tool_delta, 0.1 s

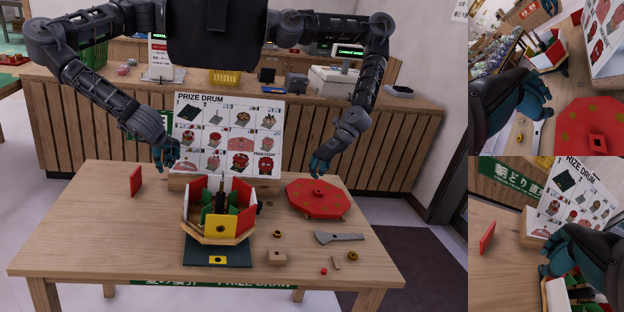R -168 531 882, 2 100 2, 41 -2 91, 21, tips 15 29 124, 24 65 125, 6 65 125, -10 40 66. L 351 543 946, 0 100 0, 85 0 52, 16, tips 15 -31 124, 24 -62 125, 6 -62 125, -10 -40 66. Base. Camera 1516, 5 47 88, 99 -10 0

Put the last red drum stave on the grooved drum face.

R520507501500501471499t500501500i500500500m500500500r500500500 L500500500t500500500m500500500r500500500
